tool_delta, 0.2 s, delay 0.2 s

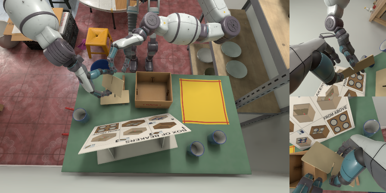R -154 673 356, 73 59 33, -18 64 -74, 80, tips 22 8 153, 30 108 155, 6 108 154. L -99 599 394, -18 64 -74, 74 59 33, 36, tips 22 -30 153, 30 -86 155, 6 -86 154. Base. Camera 835, 4 92 39, 100 -4 0

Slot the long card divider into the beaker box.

R500499500500500500497t500502500i500499500m500499500 L500497542500500500488t500494500i500508500m500506500 B500500500
